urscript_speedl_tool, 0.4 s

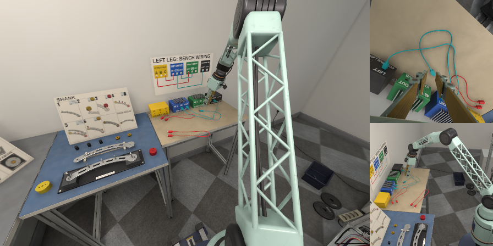R 182 522 1000, -24 95 19, -62 0 -78, 31. Base. Camera 614, 0 59 81, 100 0 0

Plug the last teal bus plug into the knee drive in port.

speedl(in_tool([0.026, -0.043, -0.001, -0.37, -0.52, -0.79]), a=5)
rq_move(210)
set_base([0.000, 0.000, 0.000])
